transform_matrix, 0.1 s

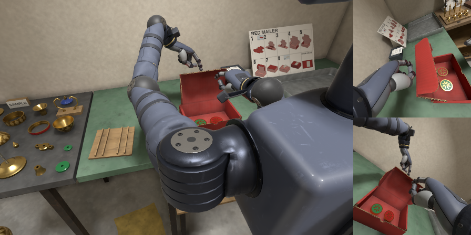R 438 1 1071, 53 -1 -85, 85 1 53, 0, tips 32 78 94, 29 110 121, 5 41 64, -10 38 59, -22 38 55. L 652 82 1063, -21 -3 -98, -34 94 4, 0, tips 33 -78 95, 29 -110 122, 5 -40 64, -10 -38 58, -22 -37 54. Base. Camera -122 282 1444, 77 -14 -62, -21 -98 -4
right matrix: -0.002 0.846 0.534 0.438 1.000 0.007 -0.008 0.001 -0.011 0.534 -0.846 1.071; gripper: 0.000; thumb: 0.032 0.078 0.094; index: 0.029 0.110 0.121; middle: 0.005 0.041 0.064; ring: -0.010 0.038 0.059; little: -0.022 0.038 0.055
left matrix: -0.918 -0.338 -0.208 0.652 -0.339 0.940 -0.033 0.082 0.207 0.040 -0.978 1.063; gripper: 0.000; thumb: 0.033 -0.078 0.095; index: 0.029 -0.110 0.122; middle: 0.005 -0.040 0.064; ring: -0.010 -0.038 0.058; little: -0.022 -0.037 0.054
base: 0.000 0.000 0.000

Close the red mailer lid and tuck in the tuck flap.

right matrix: -0.003 0.846 0.533 0.438 1.000 0.008 -0.008 0.002 -0.011 0.533 -0.846 1.071; thumb: 0.033 0.078 0.094
left matrix: -0.917 -0.312 -0.247 0.637 -0.308 0.950 -0.059 0.080 0.253 0.022 -0.967 1.051; ring: -0.010 -0.038 0.059; little: -0.021 -0.037 0.055
